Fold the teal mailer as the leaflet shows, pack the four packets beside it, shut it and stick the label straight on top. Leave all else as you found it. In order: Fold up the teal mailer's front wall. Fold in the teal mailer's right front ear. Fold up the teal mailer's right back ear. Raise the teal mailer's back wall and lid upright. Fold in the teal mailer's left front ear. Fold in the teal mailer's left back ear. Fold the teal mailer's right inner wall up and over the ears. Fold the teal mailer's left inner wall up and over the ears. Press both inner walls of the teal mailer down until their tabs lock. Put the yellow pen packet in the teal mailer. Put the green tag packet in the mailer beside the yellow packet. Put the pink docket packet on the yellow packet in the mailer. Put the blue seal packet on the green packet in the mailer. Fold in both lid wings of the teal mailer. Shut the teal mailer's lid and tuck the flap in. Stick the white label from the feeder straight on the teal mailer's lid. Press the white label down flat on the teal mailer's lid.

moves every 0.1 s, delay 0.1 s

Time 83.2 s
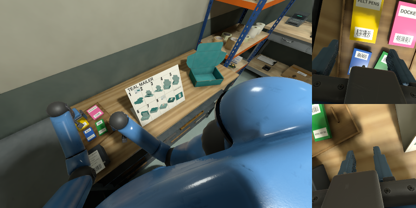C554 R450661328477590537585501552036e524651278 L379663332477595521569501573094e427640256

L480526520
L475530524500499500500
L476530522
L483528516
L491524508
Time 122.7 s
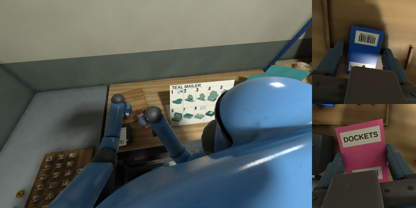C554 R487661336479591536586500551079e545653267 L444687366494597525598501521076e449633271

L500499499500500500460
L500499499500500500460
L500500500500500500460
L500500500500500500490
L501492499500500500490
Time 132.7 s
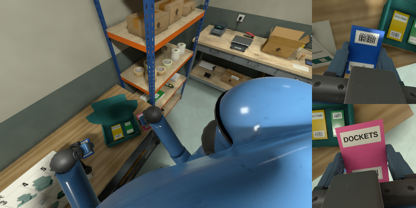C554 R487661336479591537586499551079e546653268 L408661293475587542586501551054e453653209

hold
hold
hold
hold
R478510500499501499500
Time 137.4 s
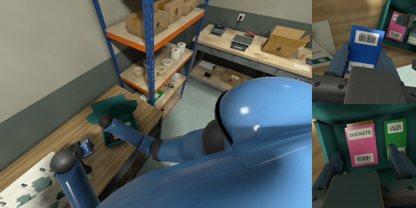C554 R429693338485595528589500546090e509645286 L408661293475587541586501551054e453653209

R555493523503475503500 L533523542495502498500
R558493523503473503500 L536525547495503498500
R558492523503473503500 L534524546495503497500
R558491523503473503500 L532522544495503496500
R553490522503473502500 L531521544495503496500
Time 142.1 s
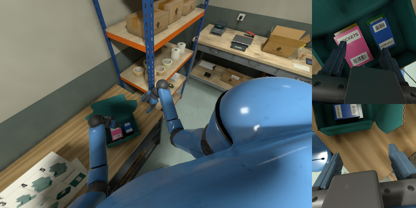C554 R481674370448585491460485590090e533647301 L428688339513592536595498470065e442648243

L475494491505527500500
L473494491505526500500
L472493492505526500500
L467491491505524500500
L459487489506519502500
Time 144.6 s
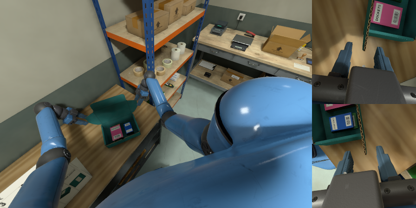C554 R464674379457587475457505590044e521634320 L387675343547586518542496409044e407621269

hold
L500501503
R500500501
hold
hold
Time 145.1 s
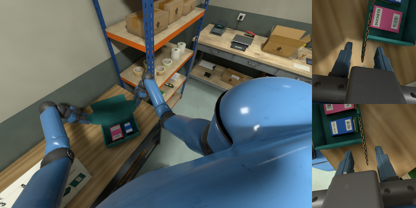C554 R463675378457587475458505590044e521635319 L388675343547586518542496409044e409621268

hold
hold
hold
R500500500
hold
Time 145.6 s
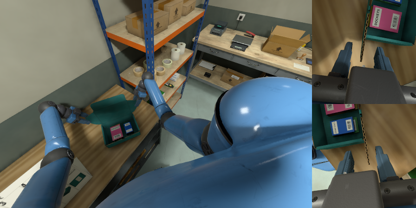C554 R463675378457587475458505590044e520635319 L388675343547586518542496409044e409621269

hold
hold
R500500499500500500460 L500500499500500500460
R500500500500500500460 L500500499500500500460
R500500500500500500460 L500499500500500500460
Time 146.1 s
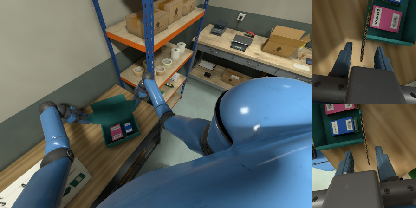C554 R463675378457587475458505590035e520635320 L388675343547586518542496409037e408621269

R500499500500500500465 L500500500500500500463
hold
hold
hold
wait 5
R501500498501504500500 L502500498500496500500
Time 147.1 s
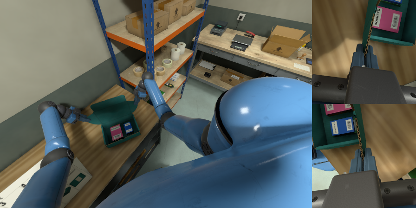C554 R463675378457587475458505590006e520635319 L388675343547586518542496409006e408621269

R502500493502515500500 L505500494501486501500
R503500487503524501500 L508500489502477502500
R503500484503526501500 L510500487503473502500
R502500483503526501500 L511500488503473501500
R500500484503527502500 L512501490503473501500
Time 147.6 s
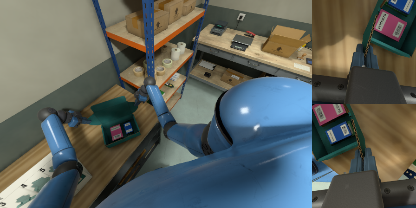C554 R465675373451587496491500600006e526645303 L391675339535587535571500429006e419638254

R498501484503527503500 L513502492503474501500
R496502485503526503500 L513502493504474501500
R496502485503526503500 L513501493504473500500
R496503485502526503500 L514502493504473500500
R495503486502526503500 L514502495504474500500
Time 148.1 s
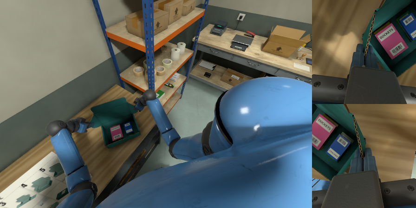C554 R464675365452584525541496591006e533651284 L397675334511584553596504473006e434649238

R494504486503527504500 L514502497505474500500
R493504487503527505500 L514502498505474499500
R493505488503526505500 L514502498506474499500
R493505489503526505500 L514502499506474499500
R493506489503526506500 L514503500507474498500
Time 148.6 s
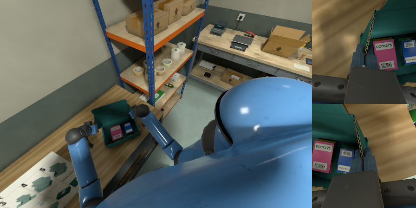C554 R461676358465578551580497560006e537653274 L404677332484579559597504522006e445652226

R494508489505523507500 L512505499510477499500
R498512487511515509500 L511509494515484503500
R502517485518508510500 L509514490520491507500
R505520486522503511500 L507519487523497510500
R505520488521499510500 L506519488521501511500
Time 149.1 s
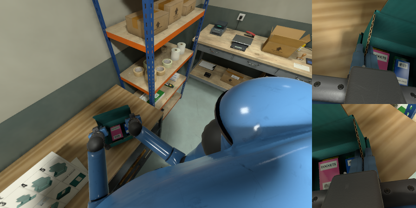C554 R460681352472559576594503533006e548653267 L410681329460559570586497551006e451653207

R503518492517497507500 L505516492516503509500
R502514495512497504500 L502512495512503507500
R503513496510498503500 L500511495510502506500
R502512497509498502500 L502510496508502505500
R501507498505498501500 L503506499
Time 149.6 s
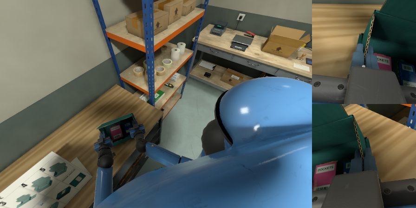C554 R463689348464532588593503537006e555652264 L411689324457532584588497547006e453652198

hold
R500502500500500500500 L501500501500500500500
L500500500
hold
L500500500500500500540
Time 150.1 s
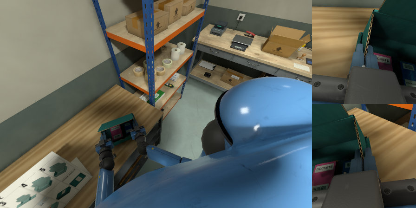C554 R463690347462529588592503539006e555652264 L412690324457529585589497546006e453652198

L500500501500500500540
L500500501500500500540
L500500500500500500540
L500500500500500500540
hold
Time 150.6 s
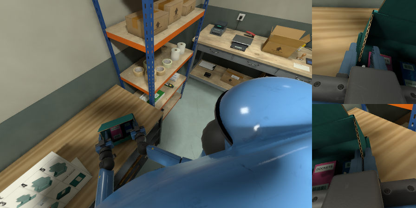C554 R463690347462529588592503539006e555652264 L412690324457529586589497546043e453652198

hold
hold
hold
hold
L502499496
L509494482
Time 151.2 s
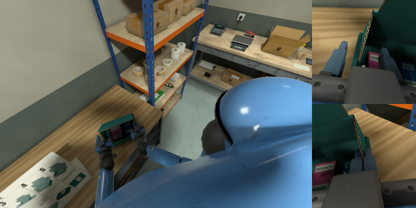C554 R463690347462529588592503539006e555652264 L412690324457529586589497546061e453652198

L514489471499500500500
L510487472498502501500
L502489479496503502500
L496491487494505503500
L494492494494506504500
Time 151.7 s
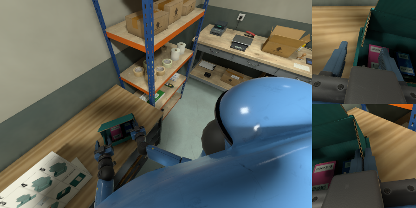C554 R463690348462529588592503539006e555652264 L416684311459532585590501543061e457648185

L493492496494506504500
L493493496493506504500
L494493496493506504500
L494492496493507504500
L493490496491508505500
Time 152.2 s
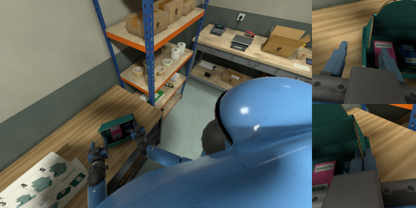C554 R463690347462529588592503539006e555652264 L413680309466539585594511533061e461648185

L489483497486513509500
L487476498481518512500
L491470502479521515500
L495468507479521518500
L498467513479521520500
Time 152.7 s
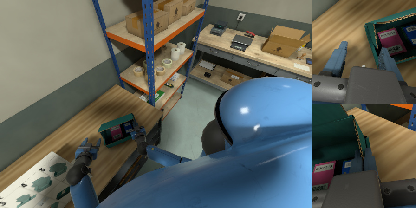C554 R463690347462529588592503539006e555652264 L408668308481560578593537495061e459652199

L501467517479521520500
L505468520480521519500
L509471521481521518500
L513480521483517514500
L518491523487513510500
